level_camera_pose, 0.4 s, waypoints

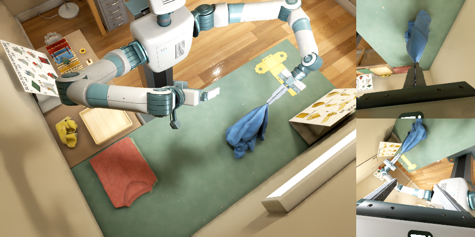R 86 799 421, 51 68 53, -86 40 32, 128. L 477 1110 514, -55 71 -45, 62 -1 -78, 3. Base. Camera 1452, 1 94 35, 100 -1 0
R521700355551568553414540532128 L619777379445571455562499422003 B500500500

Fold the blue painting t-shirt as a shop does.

R518703354568551553427538557128 L616755380443564449566499425005
